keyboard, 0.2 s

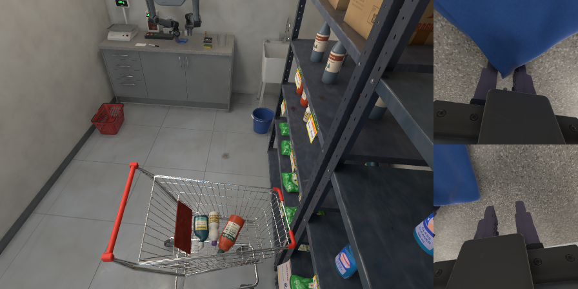R -332 1072 3205, 0 100 0, 99 0 -17, 28. L -503 1165 3230, -1 100 0, 47 0 -88, 25. Base. Camera 2093, 1 68 74, 100 -1 0

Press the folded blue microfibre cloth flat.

L> d1 f1 s3 x10
